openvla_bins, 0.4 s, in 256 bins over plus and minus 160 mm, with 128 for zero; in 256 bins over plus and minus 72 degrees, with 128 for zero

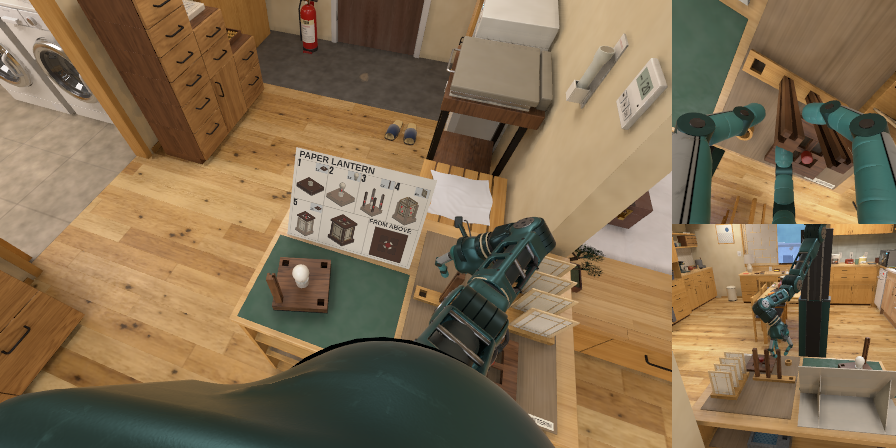R 311 136 838, 0 56 83, 94 28 -19, 42, tips 0 -29 152, 25 15 152, -25 15 153. Base. Camera 946, 0 -56 -83

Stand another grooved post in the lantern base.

128 128 127 128 128 128 32 128 138 128 120 124 128 137 123 128 128 128 128
